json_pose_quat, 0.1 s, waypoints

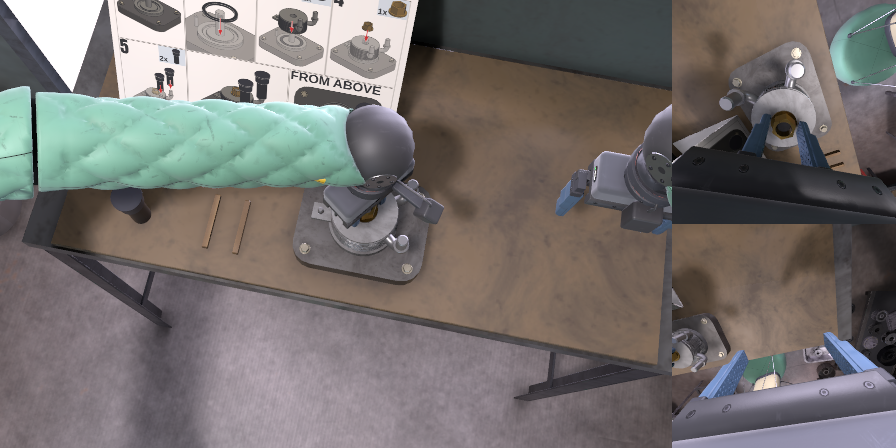R 574 -537 225, 0 0 -100, -22 -98 0, 106. L 623 -247 118, 0 0 -100, -65 76 0, 37. Camera 319 -196 1047, 29 -1 -96, -2 -100 1
{"right": {"position": [0.574, -0.537, 0.225], "rotation": [0.002, 0.994, -0.109, -0.001], "gripper": 0.106}, "left": {"position": [0.623, -0.247, 0.118], "rotation": [0.001, 0.344, -0.939, 0.001], "gripper": 0.037}}

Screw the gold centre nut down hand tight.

{"right": {"position": [0.574, -0.537, 0.224], "rotation": [-0.001, 0.994, -0.109, 0.000]}, "left": {"position": [0.623, -0.248, 0.119], "rotation": [0.001, 0.345, -0.939, 0.001], "gripper": 0.015}}
